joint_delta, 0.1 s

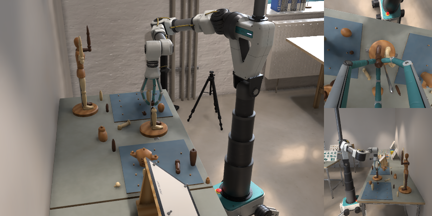R joints 61 65 -74 135 73 -89 18, 425 -245 148, 3 2 -100, 64 76 3, 21, tips 0 -13 198, 15 10 199, -16 10 199. Torso joints 494. Base. Camera 1297 1287 1050, -46 -76 -47, -85 52 0

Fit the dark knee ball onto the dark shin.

R496506500505493509500485t499508498i484493494m518492493 B500500500
